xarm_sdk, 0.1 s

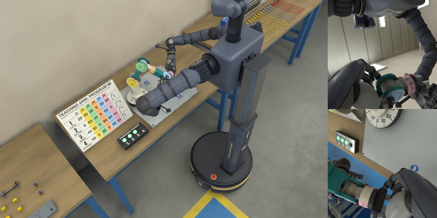R 387 146 1096, -89 45 -3, 19 32 -93, 32, tips 15 13 124, 14 75 125, 6 45 63, -10 43 56, -22 42 50. L 362 235 1120, 70 -69 16, 51 33 -80, 23, tips 21 -22 124, 14 -73 125, 6 -45 62, -10 -43 56, -22 -42 51. Base. Camera -571 951 2232, 52 -38 -77, -67 -74 -9
right.set_servo_cartesian([386.8, 146.1, 1095.7, -92.1, -21.6, 64.0])
right.set_gripper_position(283)
right.move_thumb(15.1, 13.0, 124.4)
right.move_index(13.7, 75.2, 125.0)
right.move_middle(6.3, 44.6, 63.0)
right.move_ring(-10.4, 42.8, 55.5)
right.move_little(-22.0, 41.8, 50.5)
left.set_servo_cartesian([362.1, 235.4, 1119.6, -78.6, 35.4, -127.9])
left.set_gripper_position(199)
left.move_thumb(20.7, -21.6, 123.8)
left.move_index(13.9, -73.5, 125.2)
left.move_middle(6.3, -44.8, 62.5)
left.move_ring(-10.4, -42.9, 55.6)
left.move_little(-22.0, -41.7, 50.6)
base.move(0.0, 0.0, 0.0)

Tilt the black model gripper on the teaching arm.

right.set_servo_cartesian([385.9, 147.6, 1097.4, -105.0, -27.0, 68.8])
right.set_gripper_position(147)
right.move_thumb(21.2, 49.6, 114.6)
right.move_index(19.9, 41.7, 114.2)
right.move_middle(6.3, 44.7, 62.9)
right.move_ring(-10.6, 43.0, 55.2)
right.move_little(-21.2, 40.9, 51.1)
left.set_servo_cartesian([361.4, 233.0, 1120.2, -78.0, 35.3, -127.8])
left.set_gripper_position(64)
left.move_thumb(21.9, -53.8, 112.8)
left.move_index(20.2, -38.8, 113.1)
left.move_middle(6.3, -44.8, 62.4)
left.move_ring(-10.1, -42.3, 55.8)
left.move_little(-21.6, -41.7, 50.5)
base.move(-0.1, 0.0, 0.0)
